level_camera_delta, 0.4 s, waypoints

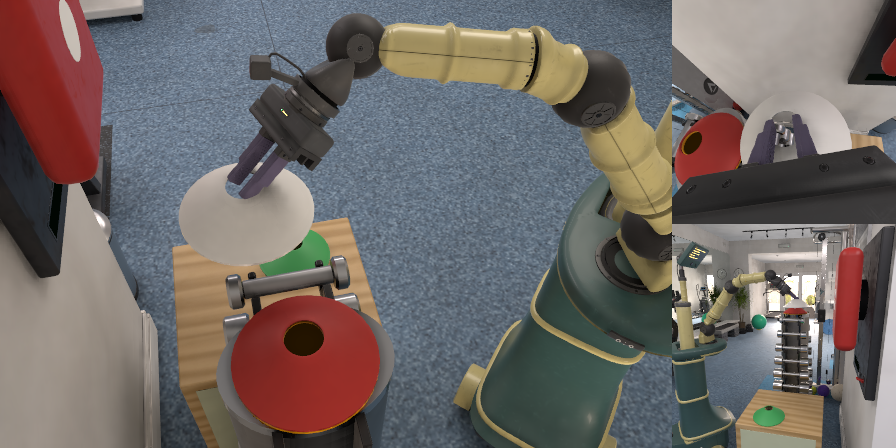R -121 549 538, -65 64 -41, -53 0 85, 24. Camera 1840, 0 76 65, 100 0 0

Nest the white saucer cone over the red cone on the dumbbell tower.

R535497417500500500506
